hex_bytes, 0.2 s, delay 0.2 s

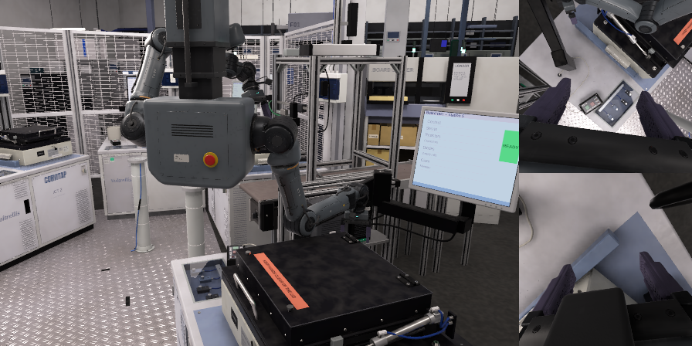R 405 742 1633, 0 100 0, 97 0 -23, 94. L 4 246 1706, 30 91 -28, -63 -3 -78, 94. Base. Camera 924, 0 27 96, 100 0 0

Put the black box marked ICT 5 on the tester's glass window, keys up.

8008008008008008000006CC7C59AF87C831625000800800800
